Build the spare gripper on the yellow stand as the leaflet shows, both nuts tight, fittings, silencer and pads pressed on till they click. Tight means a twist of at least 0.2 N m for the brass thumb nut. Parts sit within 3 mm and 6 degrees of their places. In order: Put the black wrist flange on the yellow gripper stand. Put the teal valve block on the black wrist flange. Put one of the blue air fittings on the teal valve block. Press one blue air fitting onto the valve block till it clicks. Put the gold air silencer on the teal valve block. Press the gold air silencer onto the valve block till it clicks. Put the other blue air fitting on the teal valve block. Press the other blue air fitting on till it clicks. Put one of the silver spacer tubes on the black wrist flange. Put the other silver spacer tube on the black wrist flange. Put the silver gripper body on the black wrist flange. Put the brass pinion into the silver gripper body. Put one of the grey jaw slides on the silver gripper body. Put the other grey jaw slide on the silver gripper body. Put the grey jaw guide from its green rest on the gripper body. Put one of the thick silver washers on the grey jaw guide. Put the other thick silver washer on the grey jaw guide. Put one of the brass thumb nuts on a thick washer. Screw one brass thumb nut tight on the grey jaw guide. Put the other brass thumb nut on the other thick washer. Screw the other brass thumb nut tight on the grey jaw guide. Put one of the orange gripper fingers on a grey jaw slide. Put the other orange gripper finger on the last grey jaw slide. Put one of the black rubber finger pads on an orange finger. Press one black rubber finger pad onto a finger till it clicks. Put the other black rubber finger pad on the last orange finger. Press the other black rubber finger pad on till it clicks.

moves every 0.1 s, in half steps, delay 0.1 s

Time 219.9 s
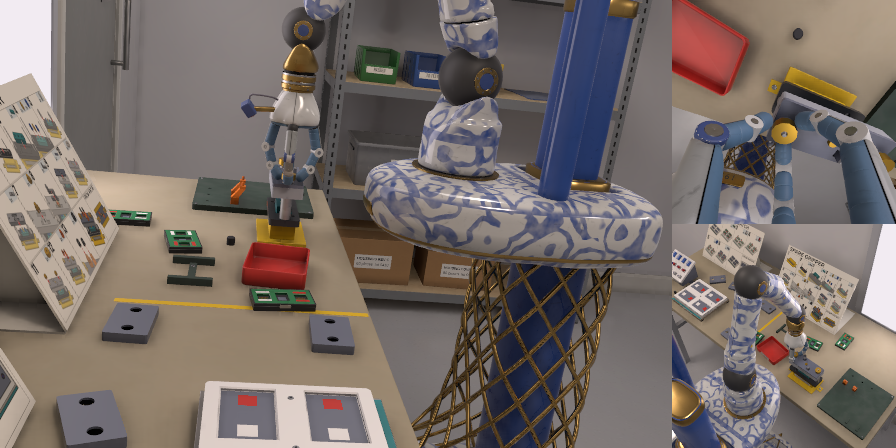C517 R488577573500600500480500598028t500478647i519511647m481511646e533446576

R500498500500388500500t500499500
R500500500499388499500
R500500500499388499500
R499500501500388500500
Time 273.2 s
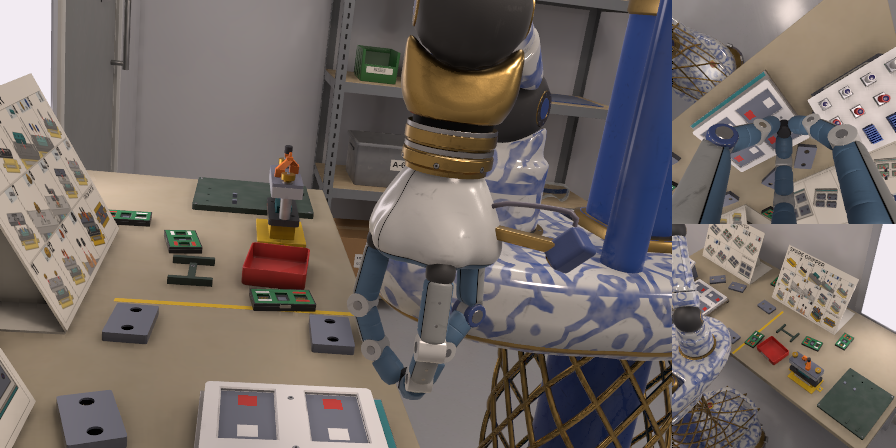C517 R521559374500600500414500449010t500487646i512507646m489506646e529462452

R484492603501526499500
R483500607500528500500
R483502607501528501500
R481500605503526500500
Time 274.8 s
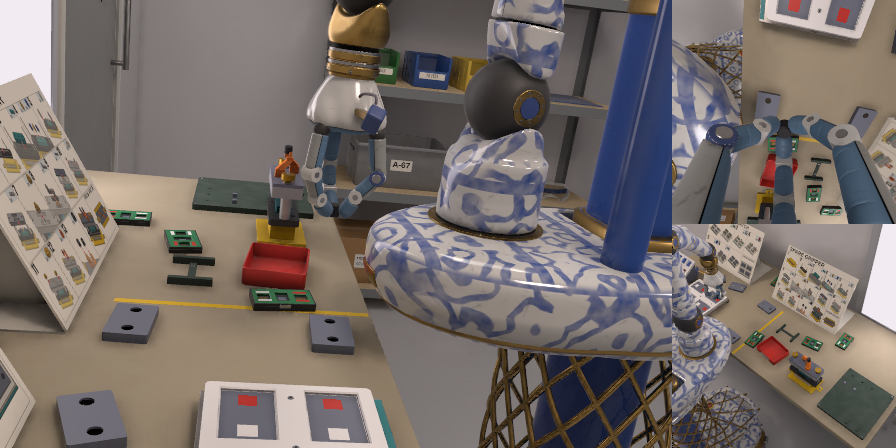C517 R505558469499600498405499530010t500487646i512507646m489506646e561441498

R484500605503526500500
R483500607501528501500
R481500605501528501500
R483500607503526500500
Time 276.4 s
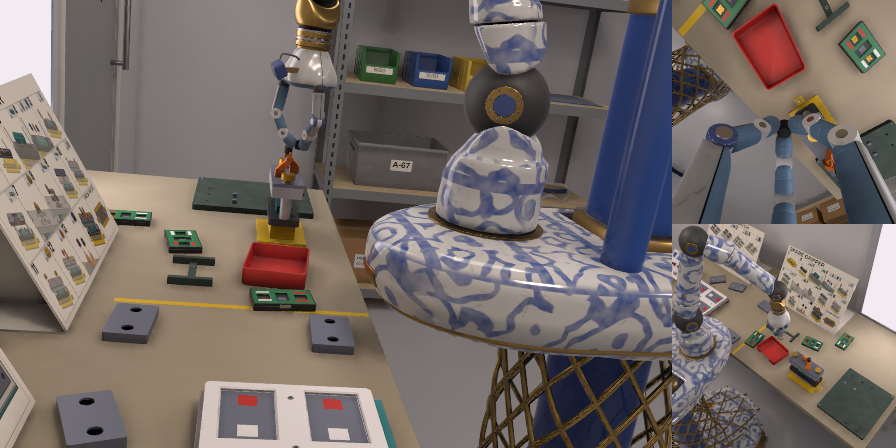C517 R490557558498600497454502589010t500487646i512507646m489506646e533446513

R484508605501518501500e447532552
R483512598503514500500i494494497m507496497
R486512577503508500500
R491510551
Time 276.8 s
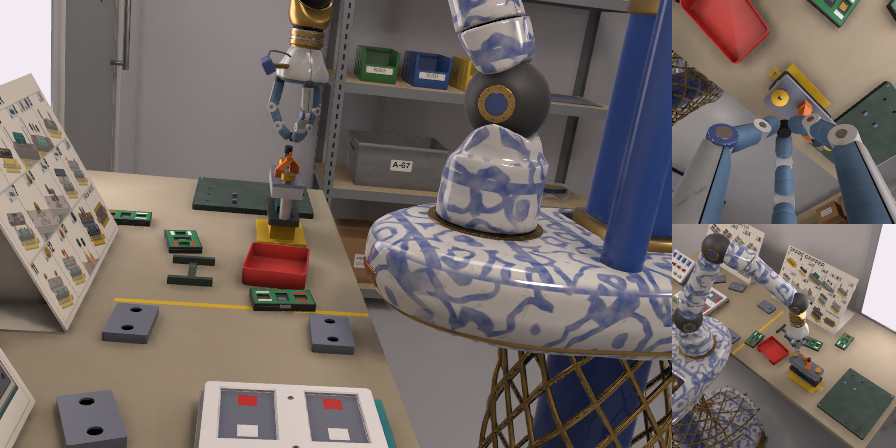C517 R487559580498600497466502594010t500487646i512506646m489506646e523453524

R496506525
Ri493496496m506495496
hold
hold
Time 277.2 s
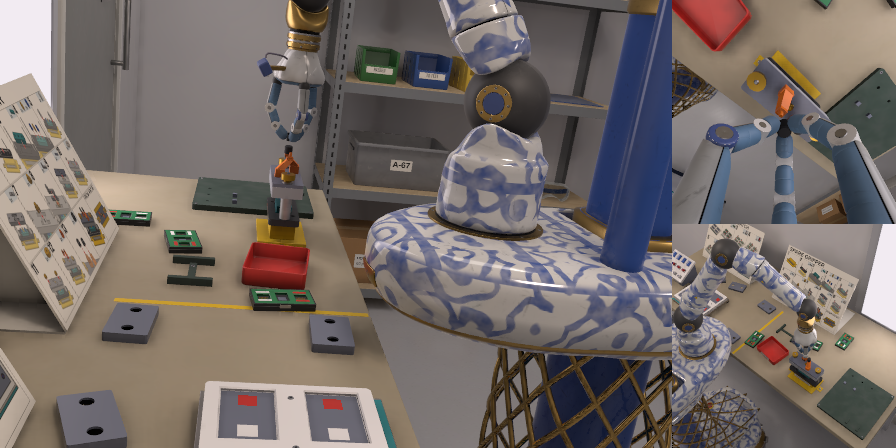C517 R486561585497600498466501594010t500487646i512506646m489506646e521455526

R501510499501502499500
R504520499500502497500
R503522497500500497500
R501518499
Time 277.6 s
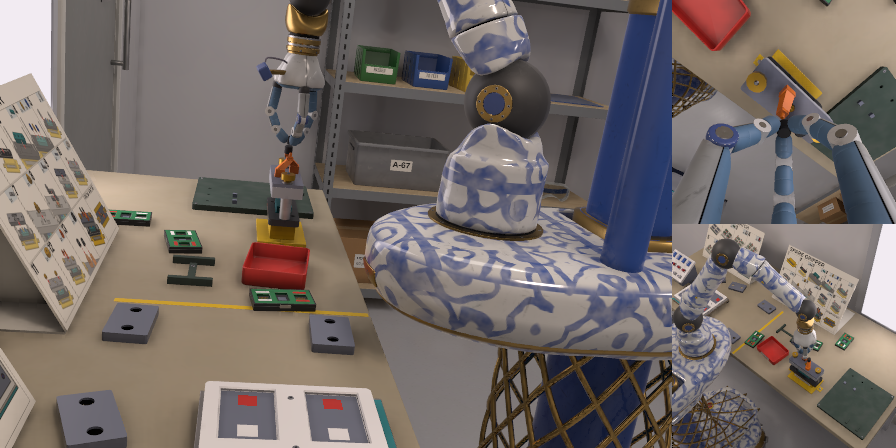C517 R486563585499600498467501594010t500487646i512506646m489506646e520456526

R501512499
R501508499
R500508500
R497508500
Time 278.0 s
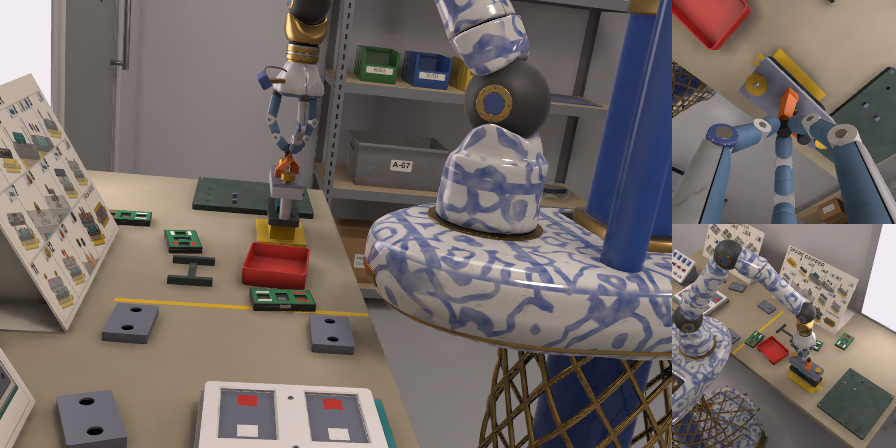C517 R487566585499600499467501594010t500487646i512506646m489506646e519457527

R497506500
R497504500
hold
hold
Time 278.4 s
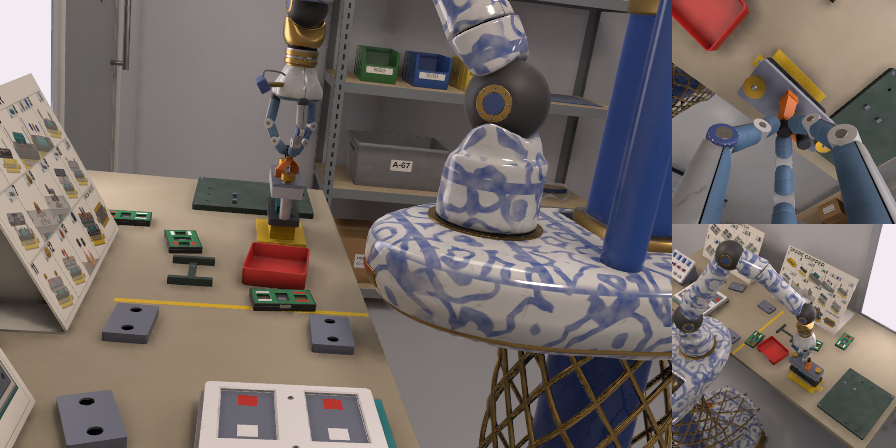C517 R486568585499600499467501594011t500487646i512506646m489506646e519457527

hold
Rt500514492i484490490m515490490
R499500499t500524485i473484479m527484479
R496500498t500529479i466480469m534480470
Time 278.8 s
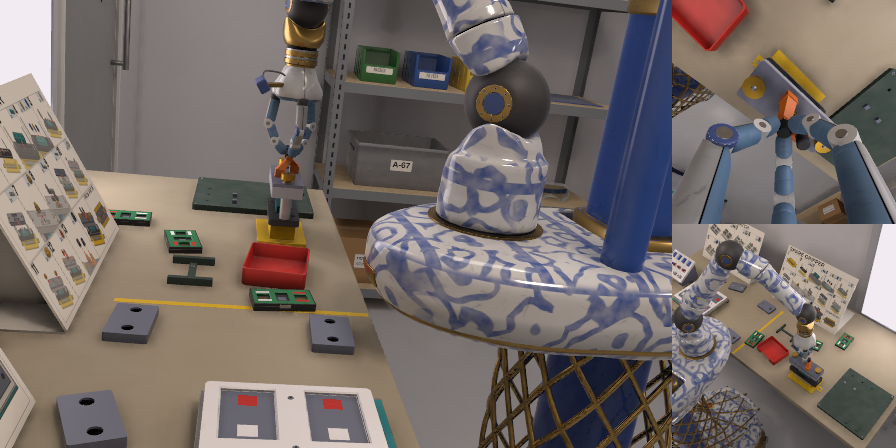C517 R486568585499600499467501594009t500488646i511506646m490506646e519457527

Rt500522486i473484479m526484480
Rt500508497i490494495m509494495
Rt500499500i501500500m499500500
Rt500498500i502500500m498501500
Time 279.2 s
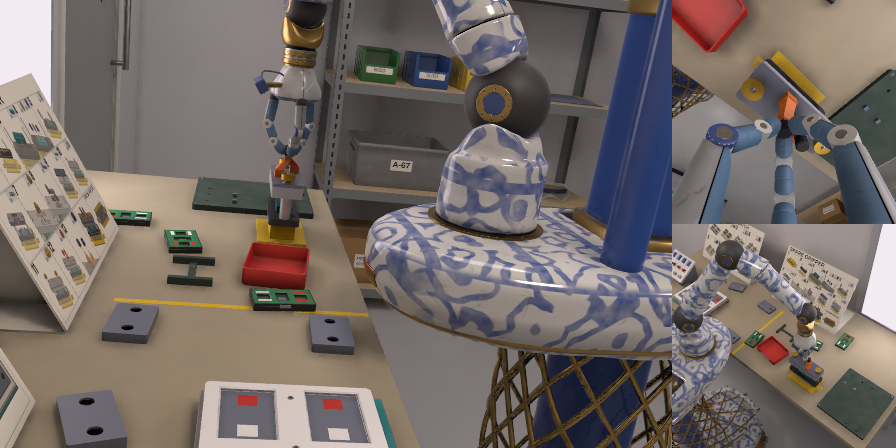C517 R486568585499600499467501594009t500487646i511507646m489506646e518457527

Rt500498500i502501500m498501500
Rt500498500i502501500m498501500
Rt500496500i504502500m497502500
Ri503501500
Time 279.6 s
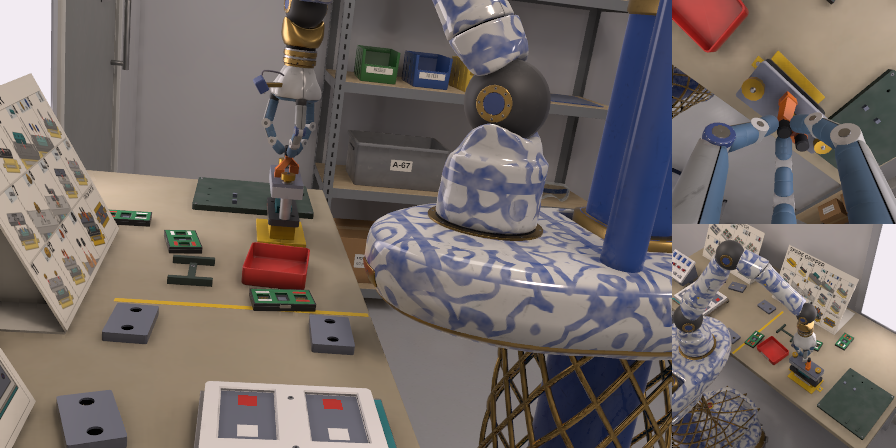C517 R485568585499600499467501594018t500483646i515509646m486508646e518457527

Ri502501500m497502500
Rt500498500i501501500
R500498500m498501500
R500490500
R500482500
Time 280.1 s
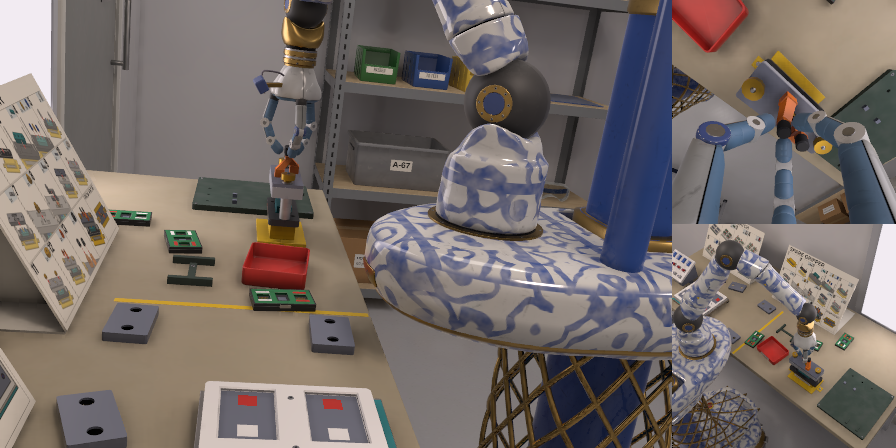C517 R485567584499600499467501594023t500481646i517510646m483509646e519457527

R500480500501500499500
R500484500
R500490500500500497500
hold
